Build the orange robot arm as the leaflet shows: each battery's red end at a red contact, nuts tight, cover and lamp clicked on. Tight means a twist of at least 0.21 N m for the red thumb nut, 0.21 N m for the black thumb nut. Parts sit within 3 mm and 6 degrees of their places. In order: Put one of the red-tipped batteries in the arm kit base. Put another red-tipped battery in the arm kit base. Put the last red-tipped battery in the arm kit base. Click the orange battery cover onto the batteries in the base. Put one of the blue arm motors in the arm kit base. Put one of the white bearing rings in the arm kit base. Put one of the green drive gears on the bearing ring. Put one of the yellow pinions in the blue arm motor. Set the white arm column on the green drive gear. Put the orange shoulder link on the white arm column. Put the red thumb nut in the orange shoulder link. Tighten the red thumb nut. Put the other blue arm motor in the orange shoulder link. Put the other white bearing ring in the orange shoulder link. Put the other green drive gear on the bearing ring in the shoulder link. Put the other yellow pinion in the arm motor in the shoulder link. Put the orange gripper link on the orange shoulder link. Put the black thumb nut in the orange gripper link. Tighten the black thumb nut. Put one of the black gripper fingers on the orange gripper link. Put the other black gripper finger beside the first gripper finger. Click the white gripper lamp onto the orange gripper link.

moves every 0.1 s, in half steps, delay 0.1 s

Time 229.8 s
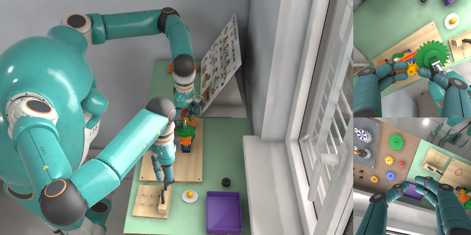C540 R486712438500600500465500594011t500485645i512513646m488514647e440663380 L501734521501600502440503420017t500519629i512485631m488485631e486675593

Lt500498499i500502499m500502499
Lt500500499i500501500m500501500
Lt500502500i500498500m500498500
Lt500503500i500497500m500497500
Lt500505500i500495500m500495500
Lt500505500i500494500m500494500
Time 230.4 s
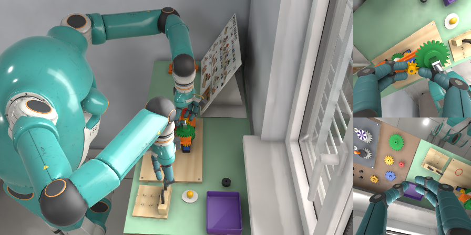C540 R486712438500600500465500594011t500485645i512513646m488514647e440663380 L501733521501600502440503420020t500520629i512484631m488484631e486675593

Lt500503500
hold
hold
hold
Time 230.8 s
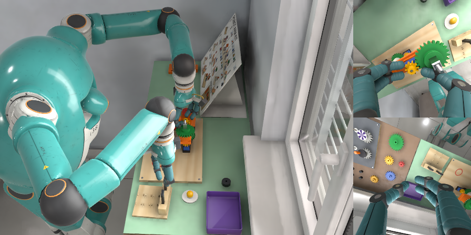C540 R486712438500600500465500594011t500485645i512513646m488514647e440663380 L501733521501600502440503420030t500525629i512478631m488478631e486675593

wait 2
L500490500
L502472500
L502458500t500499501
L500454500
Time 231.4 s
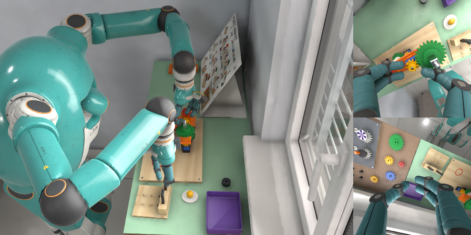C540 R486712438500600500465500594011t500485645i512513646m488514647e440663380 L501729521501600502440503420030t500525629i512478631m488478631e486673593

L500460500t500499500
L500468500
L500480498
L500490500
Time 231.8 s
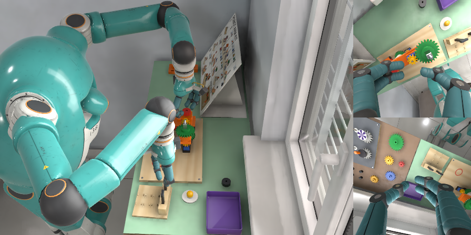C540 R486712438500600500465500594011t500485645i512513646m488514647e440663380 L501722521501600502440503420029t500524630i512478631m488478631e486669593

hold
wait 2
Lt500502502i500498502m500498502
Lt500511510i500487510m500487510
Lt500530517i500468516m500468516
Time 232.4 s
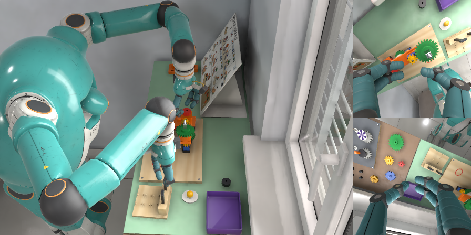C540 R486712438500600500465500594011t500485645i512513646m488514647e440663380 L501721521501600502440503420031t500525631i512477632m488477632e486668593

Lt500541514i500460514m500460514
Lt500538506i500466506m500466506
hold
Lt500511498i500489498m500489498
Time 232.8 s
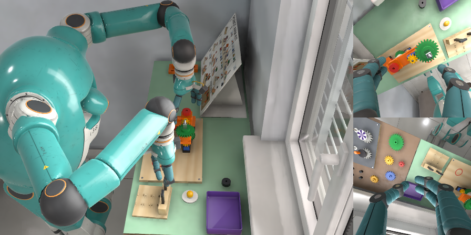C540 R486712438500600500465500594011t500485645i512513646m488514647e440663380 L501721521501600502440503420117t500569647i512434648m488434648e486668593

hold
hold
L503508530500498500500t500491500i500509500m500508500
L507518563500496500500t500487500i500513500m500512500
